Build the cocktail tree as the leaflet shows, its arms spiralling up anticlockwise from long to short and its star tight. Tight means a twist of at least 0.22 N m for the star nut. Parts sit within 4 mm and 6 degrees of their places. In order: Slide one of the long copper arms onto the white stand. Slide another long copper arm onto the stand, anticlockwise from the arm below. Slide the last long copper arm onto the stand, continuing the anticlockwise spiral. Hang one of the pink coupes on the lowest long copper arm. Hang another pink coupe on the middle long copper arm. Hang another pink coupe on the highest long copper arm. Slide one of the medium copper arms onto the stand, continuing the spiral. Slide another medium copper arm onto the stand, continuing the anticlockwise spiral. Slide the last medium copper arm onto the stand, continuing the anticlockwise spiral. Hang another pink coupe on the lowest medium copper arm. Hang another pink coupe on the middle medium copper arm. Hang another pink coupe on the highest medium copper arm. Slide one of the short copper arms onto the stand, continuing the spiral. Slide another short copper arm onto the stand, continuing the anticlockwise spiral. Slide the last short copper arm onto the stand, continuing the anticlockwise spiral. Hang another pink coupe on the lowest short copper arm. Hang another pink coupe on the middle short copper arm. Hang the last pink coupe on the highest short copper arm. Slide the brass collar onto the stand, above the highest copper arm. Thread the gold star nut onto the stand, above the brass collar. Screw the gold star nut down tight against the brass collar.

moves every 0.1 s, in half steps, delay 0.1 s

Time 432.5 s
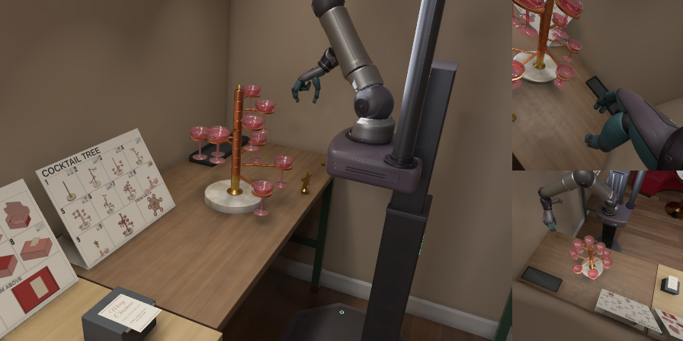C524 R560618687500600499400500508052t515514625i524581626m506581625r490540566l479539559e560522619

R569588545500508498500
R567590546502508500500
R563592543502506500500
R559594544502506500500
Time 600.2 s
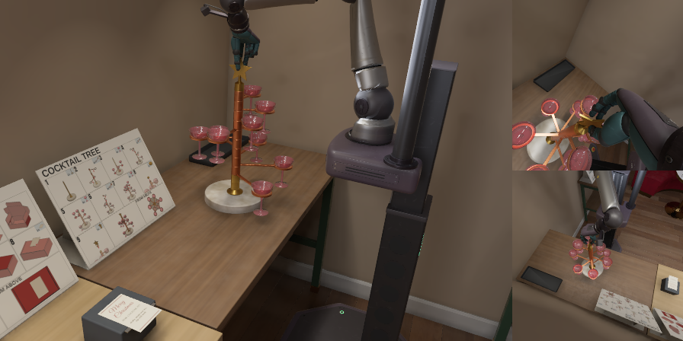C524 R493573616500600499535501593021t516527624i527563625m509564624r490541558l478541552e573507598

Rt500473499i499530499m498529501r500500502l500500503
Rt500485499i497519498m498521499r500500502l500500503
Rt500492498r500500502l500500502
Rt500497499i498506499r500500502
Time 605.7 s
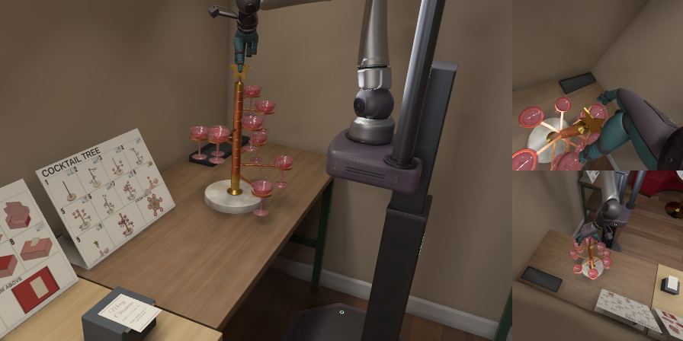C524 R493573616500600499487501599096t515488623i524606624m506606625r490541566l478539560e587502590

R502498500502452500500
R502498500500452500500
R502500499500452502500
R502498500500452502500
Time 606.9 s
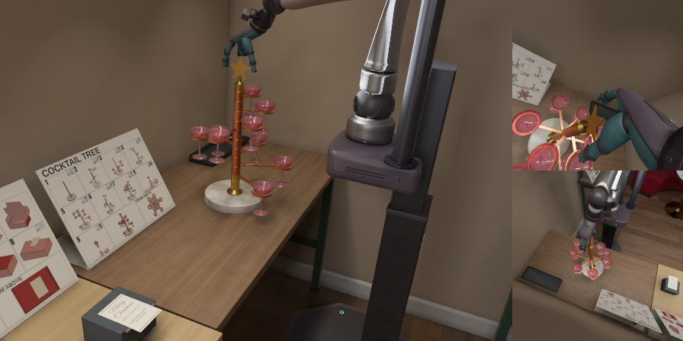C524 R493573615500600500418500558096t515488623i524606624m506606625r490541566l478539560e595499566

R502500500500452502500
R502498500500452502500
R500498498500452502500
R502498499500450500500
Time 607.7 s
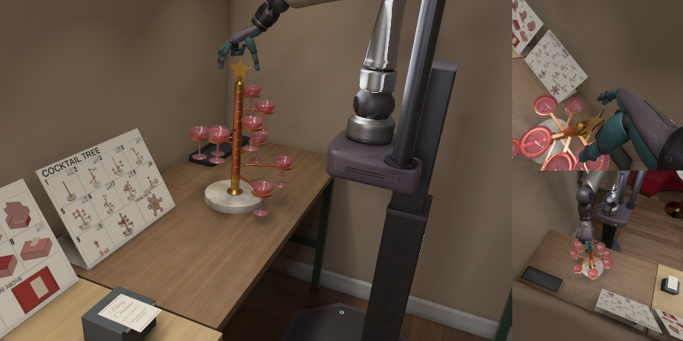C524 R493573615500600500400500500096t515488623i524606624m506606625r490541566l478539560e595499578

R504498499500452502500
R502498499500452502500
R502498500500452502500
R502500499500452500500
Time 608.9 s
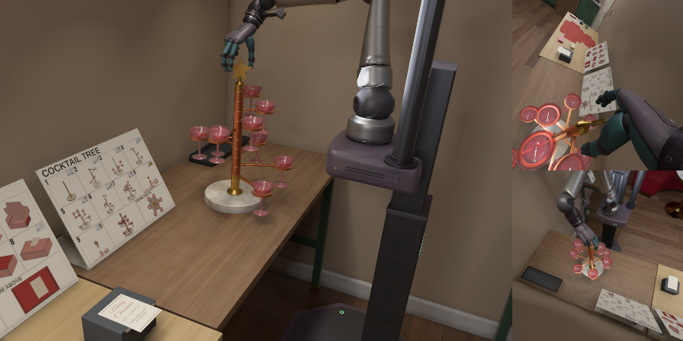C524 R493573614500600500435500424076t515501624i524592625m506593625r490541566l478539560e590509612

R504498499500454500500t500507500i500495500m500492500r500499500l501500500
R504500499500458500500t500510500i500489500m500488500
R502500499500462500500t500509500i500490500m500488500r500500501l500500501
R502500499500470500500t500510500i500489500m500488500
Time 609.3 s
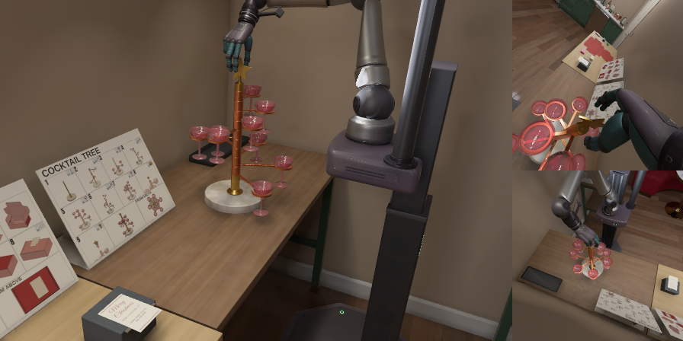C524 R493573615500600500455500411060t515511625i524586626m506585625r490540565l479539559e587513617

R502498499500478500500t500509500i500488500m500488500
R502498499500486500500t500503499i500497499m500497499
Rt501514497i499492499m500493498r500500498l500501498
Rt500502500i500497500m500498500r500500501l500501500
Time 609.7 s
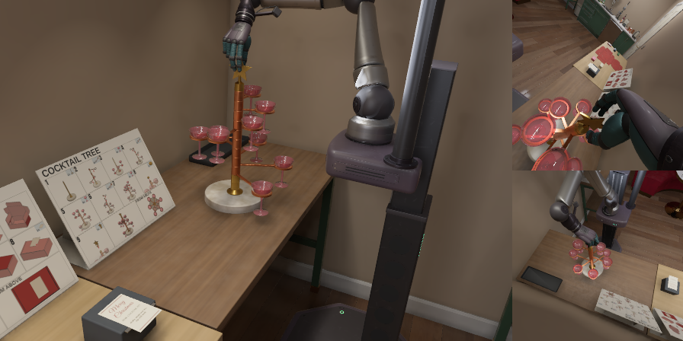C524 R493573615500600499469500405036t516522624i524573625m506572625r490540566l479539560e583516621

Rt500511498i499492499m500493499r500500499l500500499
Rt499496501i500501500m500502501r500500501l500499501
Ri500501501m500501501
Ri501503501
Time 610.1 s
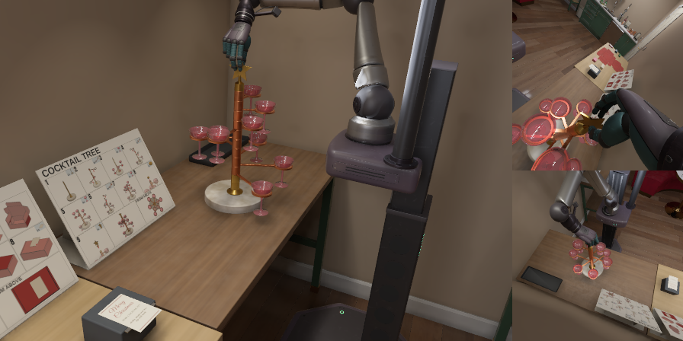C524 R493573615500600499470500405023t516530623i523567625m506567624r490540565l479539559e583516621

hold
R502500499
R503500497
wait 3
Rt500505500i500494500m500495500
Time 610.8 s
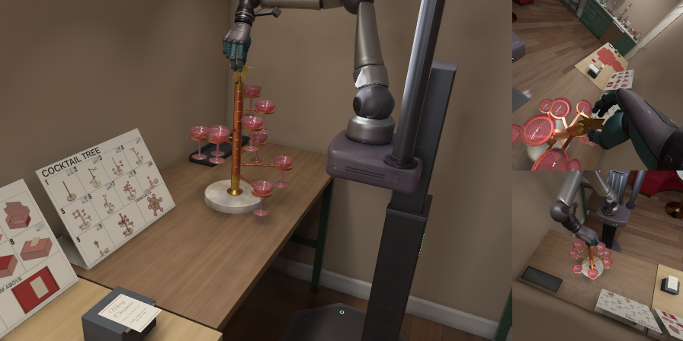C524 R493573614500600500470500405031t515524624i524570626m506570625r490540566l479539559e583516621

hold
Rt500505500i500494500m500494500
Rt500504500i500494500m500494500
Rt500504500i500494500m500494500
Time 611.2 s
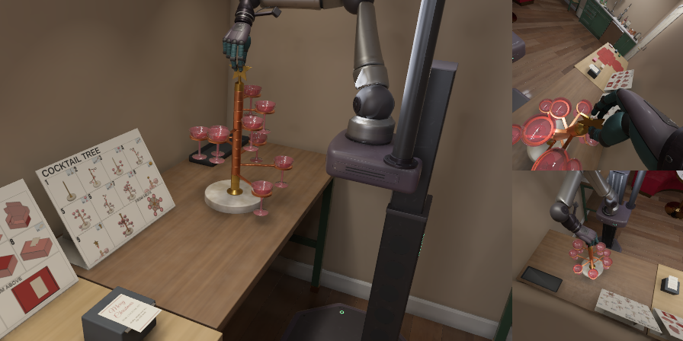C524 R493573614500600500470500405020t515529624i524564626m506564626r490540566l479539559e583516621

Ri500494500m500494500
Rt500504500i500493500m500494500
Rt500504500i500494500m500494500
Rt500504500i500493499m500494499
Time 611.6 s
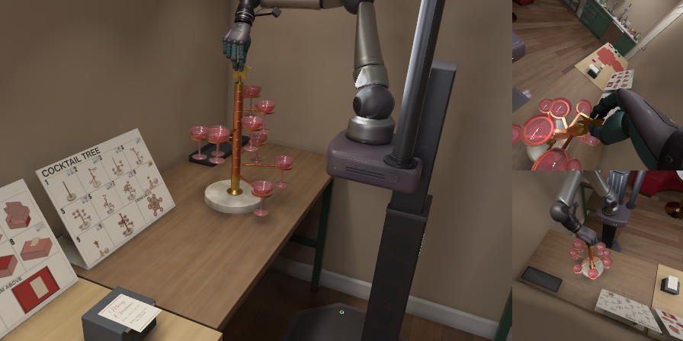C524 R493573614500600499470500405008t515534624i524556626m506556626r490540566l479539559e583516621

Rt500504500m500495499
Rt500502499i499498499m500499499
Rt501514495i498493497m500494497r500500498l500501499
R502498499500502500500t503525489i496488495m499489494r500500497l501500497
R502498499500506500500t504530485i496485493m499486492l501501497
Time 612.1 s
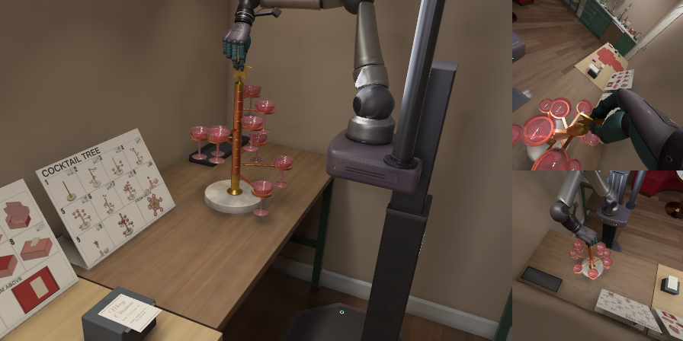C524 R493573614500600499469500405000t515537624i524551625m507552625r490540564l479539558e583516621

R502498499500512500500t504529486r500500497
R500498498500522500500t504529486r500500497l501500498
R500498498500532500500m502486492l500500498
R502498500500540500500t504530486i494487494r500500497l500500498
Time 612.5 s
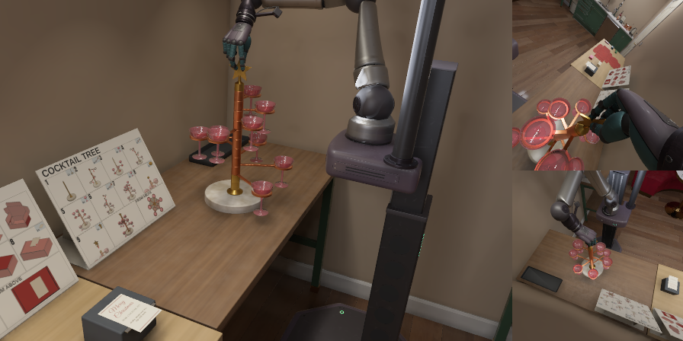C524 R493573614500600499459499409000t515537624i526549625m503551624r490540561l479539555e586514618

R502498500500542500500l500500498
R502498500500544500500
R502498500500544500500m498486492r500501498l500501498
R502498500500546500500
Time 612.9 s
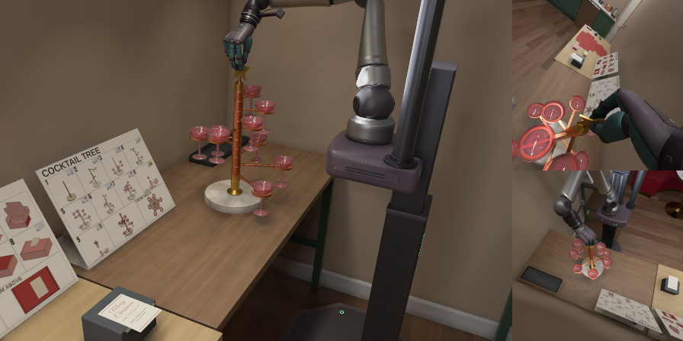C524 R493573614500600499440500420000t515538624i523550625m507552625r490540559l479540553e589511614

R502498500500544500500
R502498500500544500500r499501499l500501499
R502498499502540500500
R502498499502534500500
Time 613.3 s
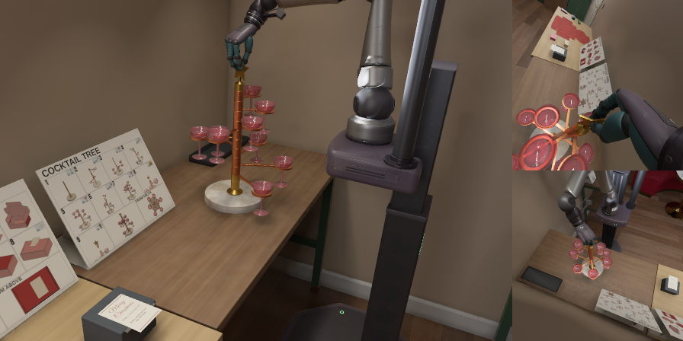C524 R493573614500600499420500440000t515538624i523550625m507552625r490541557l478541552e593505603

R502498499500524500500r500501499
R502498499500514500500
hold
hold
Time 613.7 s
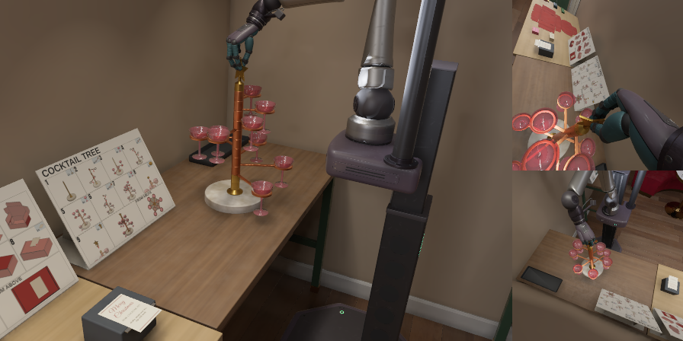C524 R493573614500600499414500449000t514538624i523549625m507552625r490542556l478541551e594504598

R502498499500502500500
hold
Rt505530486m498485491r500501499
R502498500500504500500
R502498500500510500500
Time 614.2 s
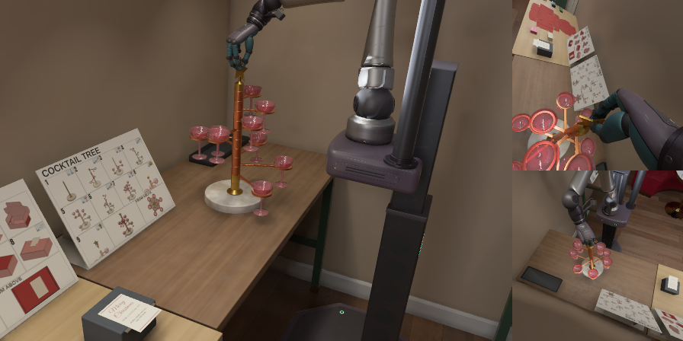C524 R493573614500600499413500450000t514538624i523549625m505552625r490543556l478541551e594503598

R500498500500520500500
R500498500500530500500
R500496500500538500500
R502496500500544500500
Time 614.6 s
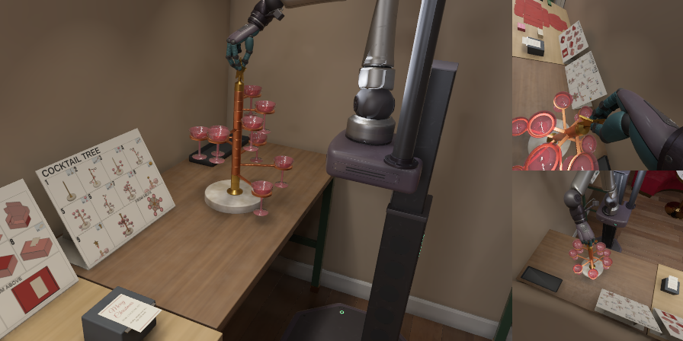C524 R493573614500600499408500461000t514537624i523549625m504552625r490543556l478541551e595502594

R502496500502546500500
R502498500502548500500
R502498500500548500500
R503498503500548500500t507530486i497489495
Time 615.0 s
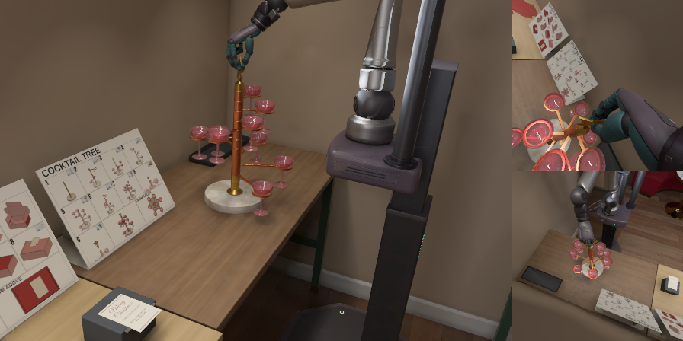C524 R493573614500600499401500486000t513537624i523549624m504553625r490543556l478541551e595500583

R503498503500546500500
R503496503500546500500m500483490
R503496503500540500500
R503496503500532500500
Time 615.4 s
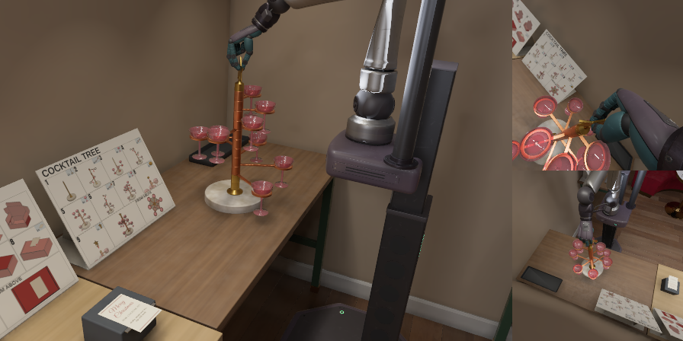C524 R493573615500600499401500513000t512537624i521548624m506554625r490543556l478541551e595499573

R504496501500522500500i499490495m498481489
R504496501
hold
Rt510530486i499493497m499480488
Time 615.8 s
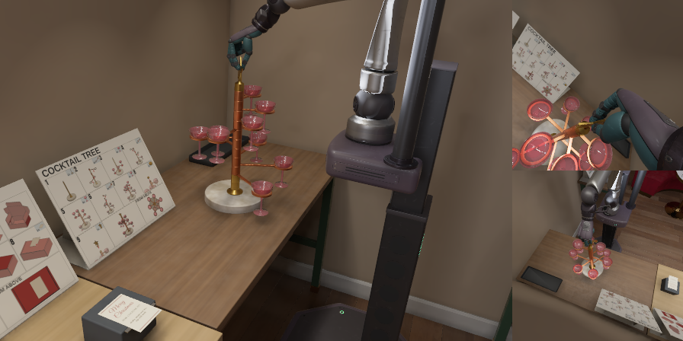C524 R492573615500600499403500525000t511537624i522546624m506555626r490543556l478541551e595499569

hold
hold
R503498503500504498500
R503498503500508498500
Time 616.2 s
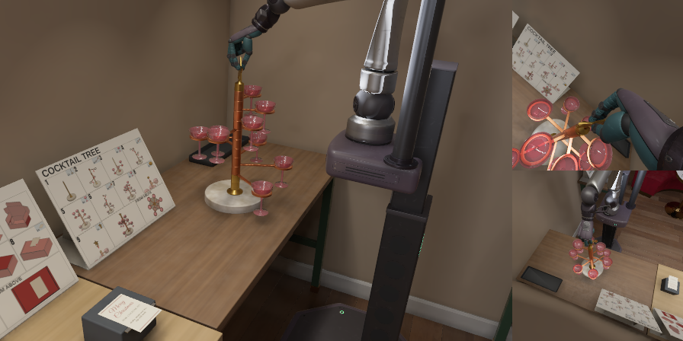C524 R492573615500600499403500525000t512537624i523546624m506555626r490543556l478541551e595499570

R503498503500516500500t511531485i497494497
R503498503500520500500
R503498503500524500500
R505498503500526500500m499479487
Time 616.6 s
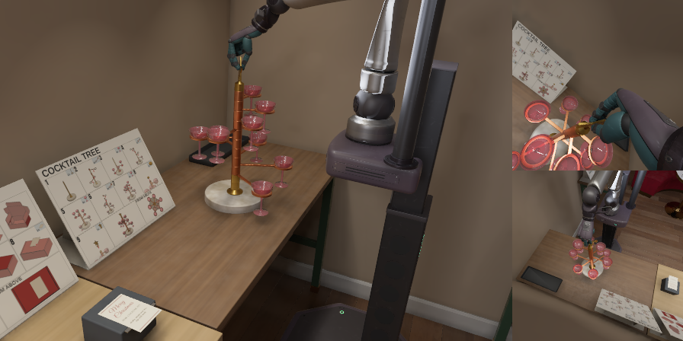C524 R492573615500600499405500533000t511537624i522547624m506555626r490543556l478541551e595499569

R505498503500528500500
R506498501500528500500
R506498501500526498500
R506498501500524498500t513531485i499495498m498477486
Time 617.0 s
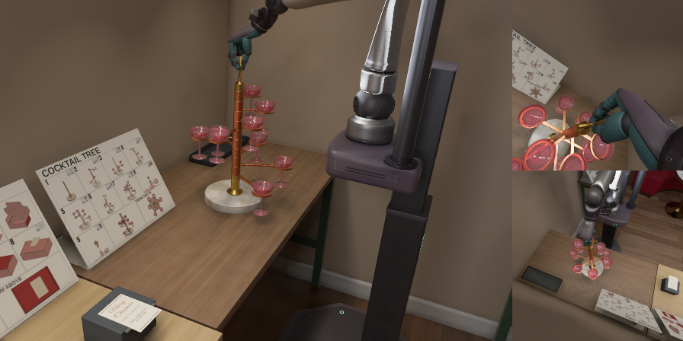C524 R492573615499600499411500546000t511537624i522546624m507556626r490543556l478541551e595499567

R506498501500520500500
R506498501500516500500
R506498501500512500500t514531485m498478487
hold
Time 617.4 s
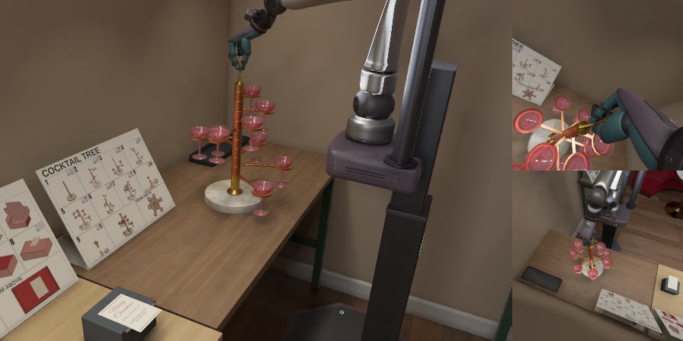C524 R492573615499600500417500556000t511537624i522546624m507556626r490543556l478541551e595499566

hold
Rt515531484i499496498
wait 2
R506498501499504498500
R506498501499508498500t516531484i499497498m498477485
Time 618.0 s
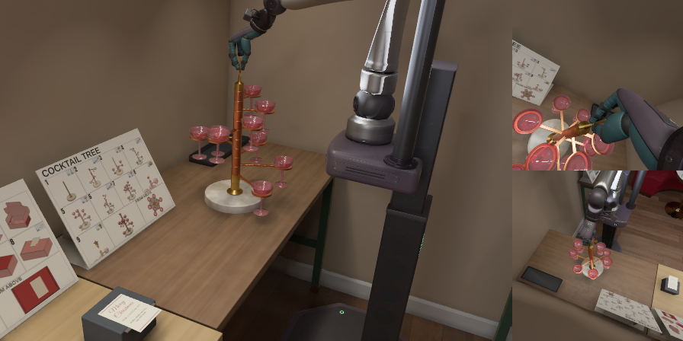C524 R492573615500600500418500557000t511537623i522546624m507556626r490543556l478541551e595499566

R505498503498514500500e497500495
R505498503500520500500
R507498504500522500500
R507498504500524498500t517531484i500497499m498476485
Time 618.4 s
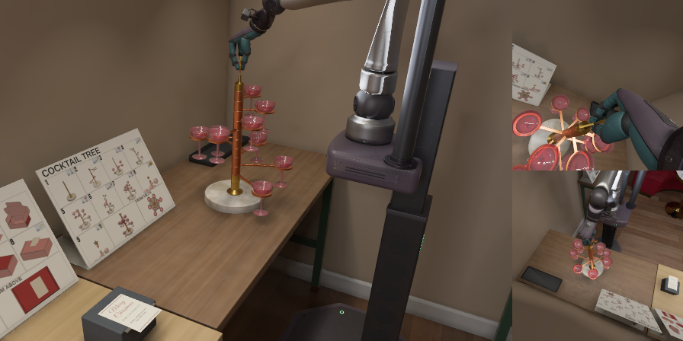C524 R492573615500600499423500563000t511538623i522547623m507557626r490543556l478541551e595499565

R507500504500524498500
R507498504500524500500
R507498504500520500500
R507498504500516500500t519532484
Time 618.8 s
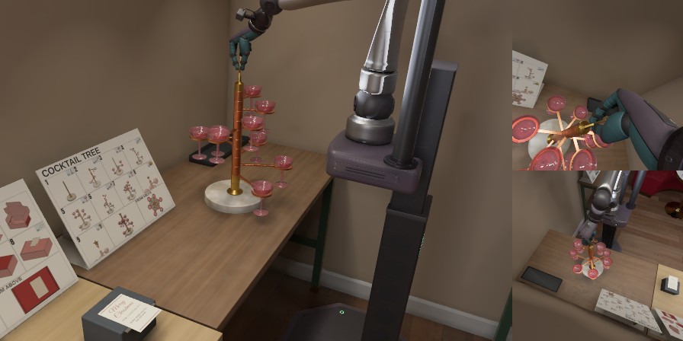C524 R492573615499600500430500572000t511537623i522546623m507557626r490543556l478541551e595499567

R507498504499512498500
Ri500499500
hold
hold
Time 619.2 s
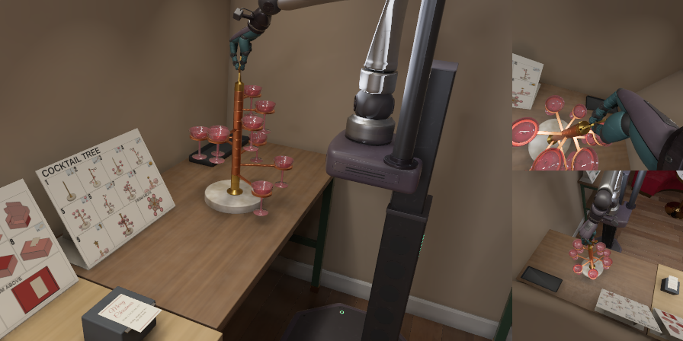C524 R492573615500600499433500574000t511537624i523546624m507557626r490543556l478541551e595499569

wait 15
Rt520532483i500501500
R507498504500504500500
R507500504500506500500
R507500504500508498500t520531484i497490494
R508500502500512498500
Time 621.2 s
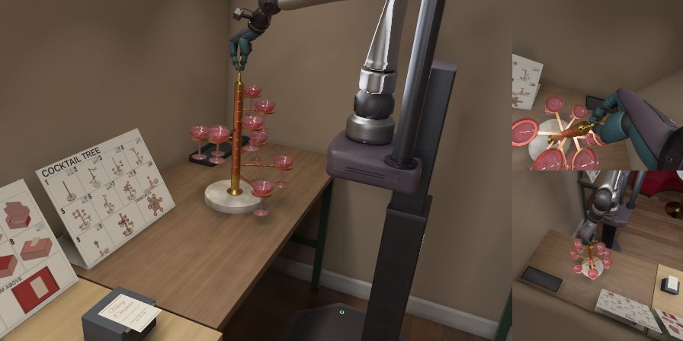C524 R492573615499600499433500575000t511537623i523547624m507557626r490543556l478541551e595499569

R508500502500514498500
R508498502500516498500i498494497
R510498502499518498500
R510498502498518500500
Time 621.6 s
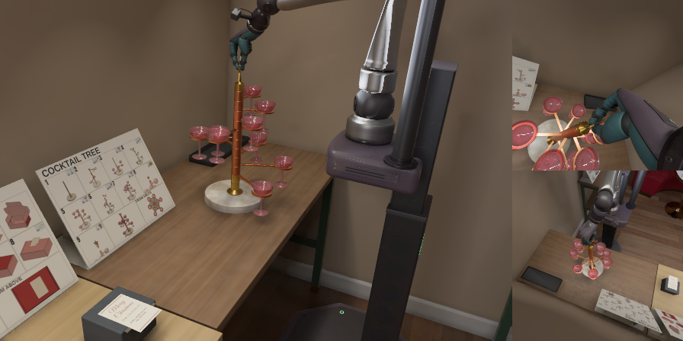C524 R492573615500600500437500578000t510537624i522543622m507557626r490543556l478541551e595499572

R510498502500518500500
R510498502500514498500
R508500502500512498500
hold
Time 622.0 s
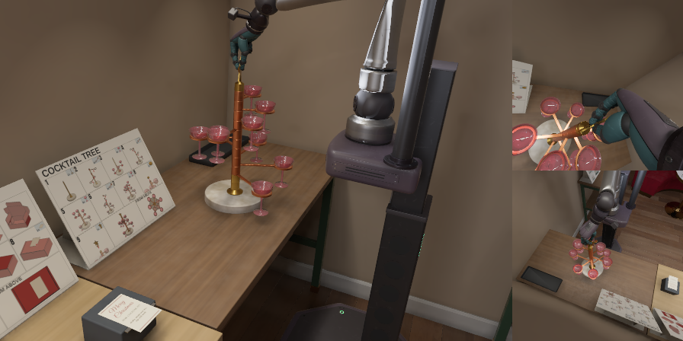C524 R492573615499600500444500583000t510537623i522543622m507558626r490543556l478541551e595499576

hold
hold
hold
hold
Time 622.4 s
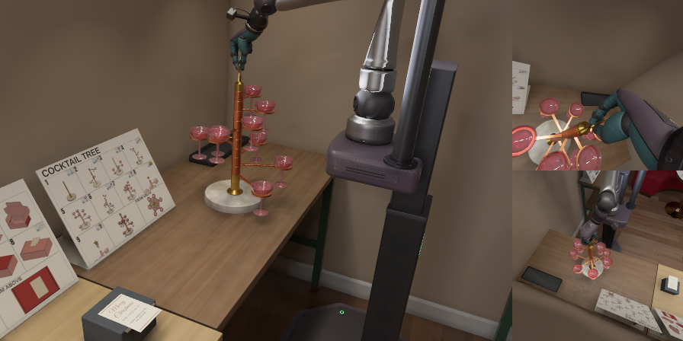C524 R492573615499600500445500584000t509537623i522543622m507558626r490543556l478541551e595499577

hold
Rt521532484i498496498
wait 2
Rt513524490i499497498m498481490
Rt505507499i500499500m499494498
Rt501499500i501501500m501501500
Rt504497500i501505501m503503500
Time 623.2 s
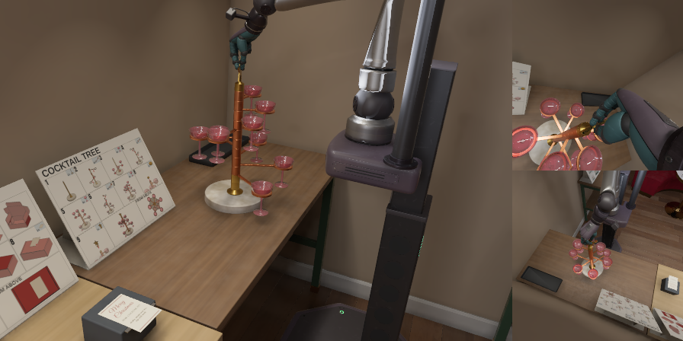C524 R492573615499600500445500584000t507536624i521543622m506558627r490543556l478541551e595499577

Rt503495500i501508501m501505500r500500501
R508500502t505482500i503528503m500516498r500499502l500499504
Rt505472500i501541501m500526497r500498506l500499503
Rt504467500i501542501m500535496r500499504l501497504
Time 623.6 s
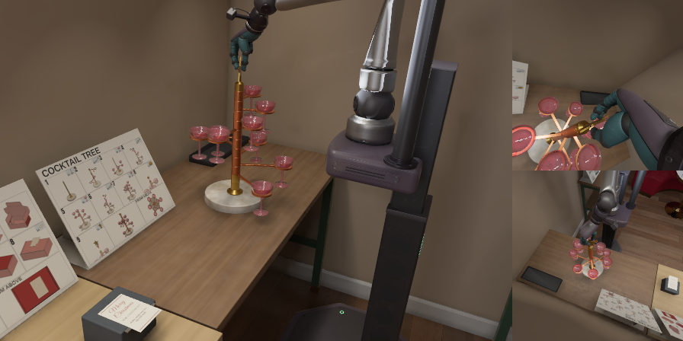C524 R493573615500600500447500585038t512520624i524569625m508575625r490542558l478540554e595499577

Rt503470499i500536499m499532499r500497504l501499504
Rt502481500r500498504l501499504
Rt501489499m499508501
Rl500500502
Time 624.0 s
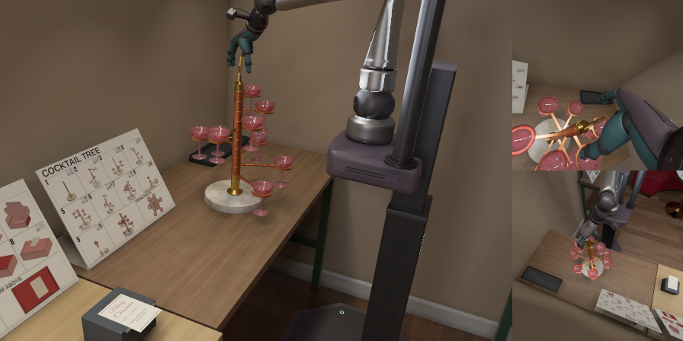C524 R493573615500600500447500585096t515490623i524605624m507607624r490539564l479539558e595499577

Rr500501501
Rr500501501
Rr500501501
hold
Rr500500501
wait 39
R504498501
R504492501
R502482500
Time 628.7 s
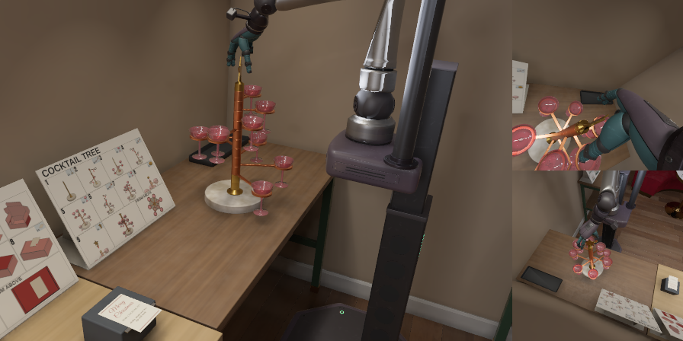C524 R493573615500600500447500585096t515488623i524605624m507606625r490540566l479539559e595499577

R502466500
R504452501
R504434501
R501422494
